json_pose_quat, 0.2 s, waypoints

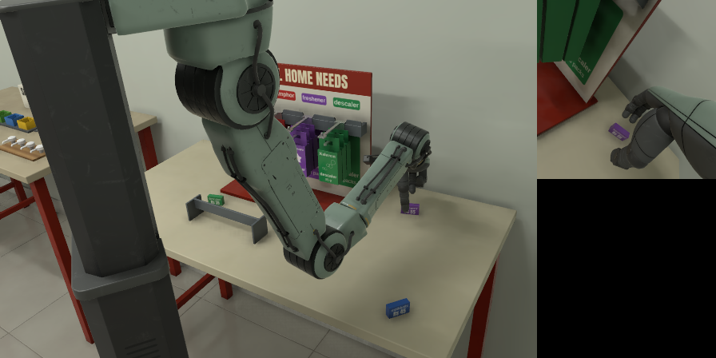R 599 305 827, 7 1 -100, 62 78 5, 66, tips 20 13 149, 31 98 150, 8 99 150, -13 49 80. Base. Camera -78 -659 1522, 26 84 -47, 94 -34 -9
{"arm": {"position": [0.599, 0.305, 0.827], "rotation": [0.033, 0.328, 0.944, 0.017], "gripper": 0.066, "thumb": [0.020, 0.013, 0.149], "index": [0.031, 0.098, 0.150], "middle": [0.008, 0.099, 0.150], "ring": [-0.013, 0.049, 0.080]}, "base": [0.000, 0.000, 0.000]}

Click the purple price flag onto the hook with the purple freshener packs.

{"arm": {"position": [0.619, 0.318, 0.827], "rotation": [0.007, 0.332, 0.943, 0.004], "gripper": 0.067}}
